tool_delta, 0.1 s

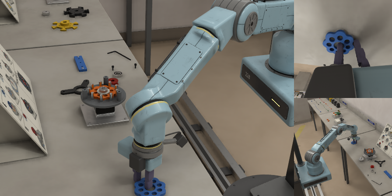R 17 727 885, 0 100 0, -72 0 69, 25. Base. Camera 743, 1 49 87, 100 -2 0

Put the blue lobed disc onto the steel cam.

R500501491500500500494 B500500500
